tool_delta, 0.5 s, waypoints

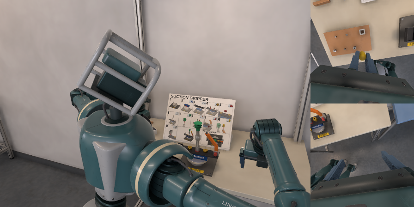R 332 540 657, 17 92 35, 90 -1 -44, 110. L -106 641 1168, 6 99 11, 68 4 -74, 18. Base. Camera 1644, -2 39 92, 100 6 0

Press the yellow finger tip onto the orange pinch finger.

R500500500 L526635458488503580482
